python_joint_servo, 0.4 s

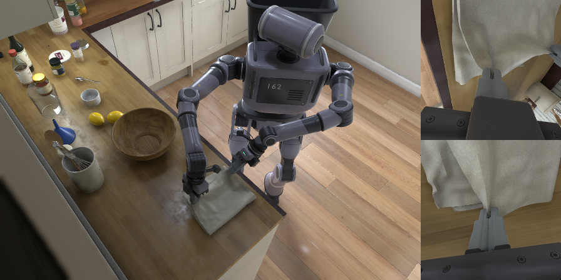R joints 98 33 -103 50 -83 80 -118, 621 -346 75, 15 -3 -99, 70 70 8, 4. L joints 100 -9 -106 70 -85 39 -59, 479 -201 83, 26 -57 -78, 54 -58 61, 3. Torso joints 387. Camera 1218 -272 1193, -62 -2 -78, -7 100 2
right.servo_j([1.713, 0.583, -1.805, 0.877, -1.455, 1.393, -2.067])
right.gripper.move(0.004)
left.servo_j([1.753, -0.159, -1.854, 1.225, -1.479, 0.689, -1.025])
left.gripper.move(0.003)
torso.move(0.387)

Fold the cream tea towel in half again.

right.servo_j([1.712, 0.678, -1.855, 0.947, -1.397, 1.441, -2.055])
right.gripper.move(0.000)
left.servo_j([1.703, -0.194, -1.874, 1.239, -1.516, 0.624, -1.006])
left.gripper.move(0.005)
